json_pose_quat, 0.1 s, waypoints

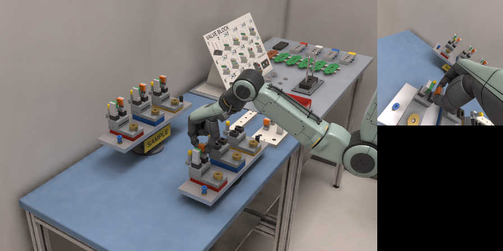R 583 -39 1019, 1 0 -100, 96 -28 1, 5, tips 20 40 148, 22 74 150, 8 54 75, -14 51 68. Base. Camera 228 1074 1763, 29 -82 -50, -94 -34 0
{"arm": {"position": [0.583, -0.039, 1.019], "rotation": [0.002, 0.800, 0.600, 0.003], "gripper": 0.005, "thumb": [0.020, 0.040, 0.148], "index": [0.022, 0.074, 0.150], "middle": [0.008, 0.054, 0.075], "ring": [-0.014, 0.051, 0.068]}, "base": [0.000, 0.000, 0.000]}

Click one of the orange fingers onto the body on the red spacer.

{"arm": {"position": [0.582, -0.039, 1.007], "rotation": [0.000, 0.799, 0.601, 0.000], "gripper": 0.000, "thumb": [0.024, 0.072, 0.134], "index": [0.027, 0.041, 0.135]}}
